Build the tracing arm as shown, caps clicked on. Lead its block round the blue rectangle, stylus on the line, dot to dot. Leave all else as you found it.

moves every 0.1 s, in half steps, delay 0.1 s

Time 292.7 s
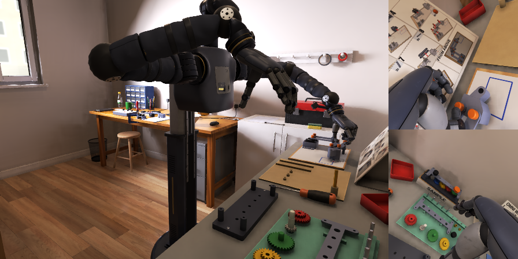C513 R542520394500600500580500441096t515488623i521606624m504606625r487607622l472604602e445495410 L665578507500600496477504597015t518475606i517432608m506457574r490459565l479461559e634496599

L500516490
L500520503r500500501
L500518507
L500522507
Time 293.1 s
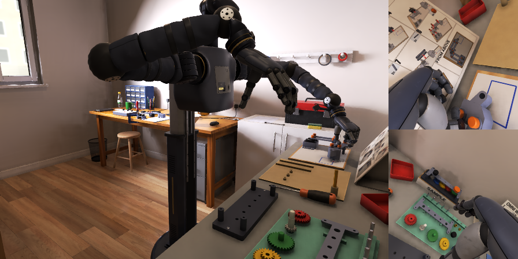C513 R542520394500600500580500441096t515488623i521606624m504606625r487607622l472604602e445494410 L666581505501600496477504597014t517473605i517432608m506457574r490460566l479461559e635496595

L501524506t500501502
hold
Lt500503505
hold
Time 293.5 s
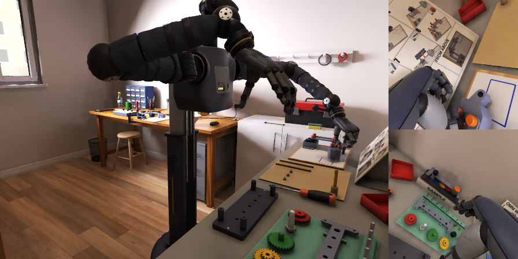C513 R542520394500600500580500441096t515488623i521606624m504606625r487607622l472604602e445494410 L666581505502600496477504597012t517471603i517432608m506457574r490460566l479461560e635496595

Lt500505506
L499522504
L499520504t500506506
L499508504t500506506
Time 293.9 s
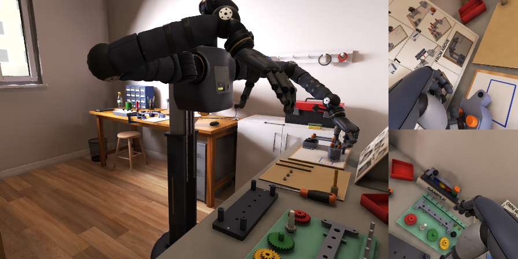C513 R542520394500600500580500441096t515488623i521606624m504606625r487607622l472604602e445494410 L666581505502600496477504597013t517472604i517432608m506457574r490460566l479461560e635496595

L498492503t501507506
L483478482
L466466456e505482481
L446460426t500498498e510480457
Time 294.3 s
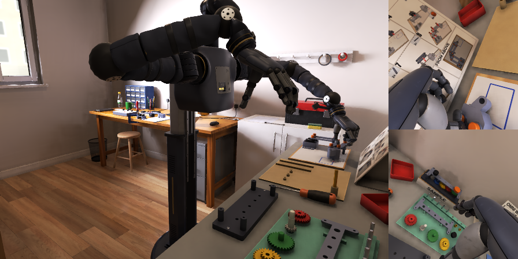C513 R543520394500600500580500441096t515488623i521606624m504606625r487607622l472604602e445494410 L663577502501600497477504597019t517478610i517432608m506457574r490460566l479461560e635494595

L432466405t500496497
L429474392t500496497
L430482391
L427488391e504494400
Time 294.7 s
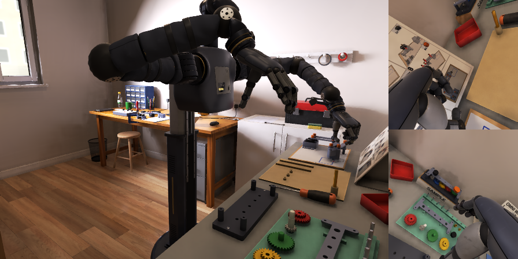C513 R543520394500600500580500441096t515488623i521606624m504606625r487607622l472604602e445495410 L647570478501600497477503597016t518475607i517432608m506457574r490460566l479461560e638490576

L424492391e498500395
L424496391e490508394
L426500393e482510393
L426506396e475516395
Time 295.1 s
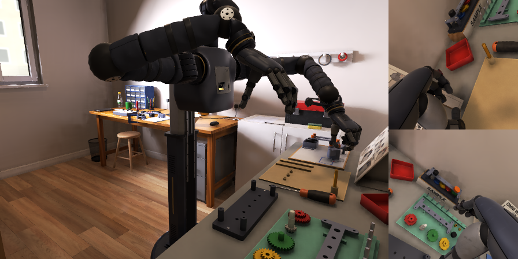C513 R542520394500600500580500441096t515488623i521606624m504606625r487607622l472604602e445495410 L633569457501600497477503597016t518475607i517432608m506457574r490460566l479461560e637491558

L425512397e466522393
L432518408e462522405
L444518422
L459514441
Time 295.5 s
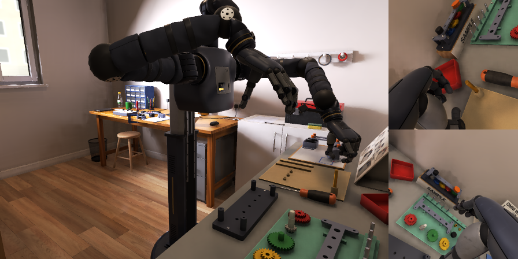C513 R542520394500600500580500441096t515488623i521606624m504606625r487607622l472604602e445495410 L617572435501600497477503597016t518475607i517432608m506457574r490460566l479461560e630494535

L473514459
L487508480
hold
hold
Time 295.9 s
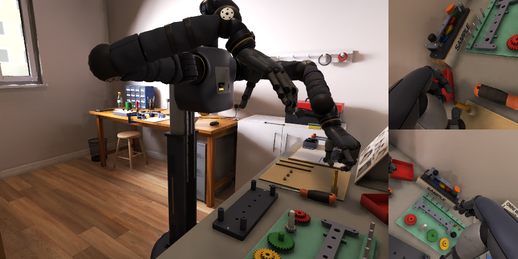C513 R543520394500600500580500441096t515488623i521606624m504606625r487607622l472604602e445495410 L612575427501600497477503597016t518475607i517432608m506457574r490460566l479461560e625498526

hold
L500500500
L500504500
L503514500
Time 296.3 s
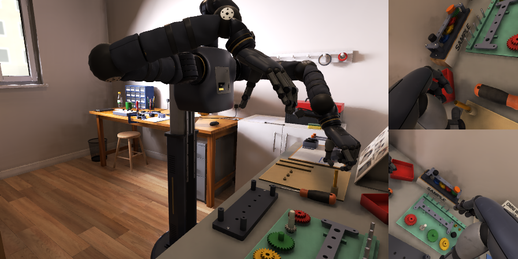C513 R543520394500600500580500441096t515488623i521606624m504606625r487607622l472604602e445495410 L612575427501600496477504597016t518475607i517432608m506457574r490460566l479461560e625499526

L504522501
L504522501
L503518502
L502512501
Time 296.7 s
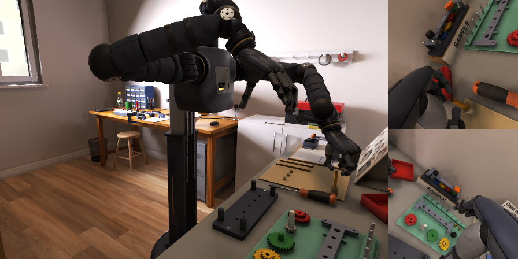C513 R543520394500600500580500441096t515488623i521606624m504606625r487607622l472604602e445495410 L613579427501600497477504597016t518475607i517432608m506457574r490460566l479461560e625501525

L501506498
hold
L500500500
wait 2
Lt500496499i501506499
hold
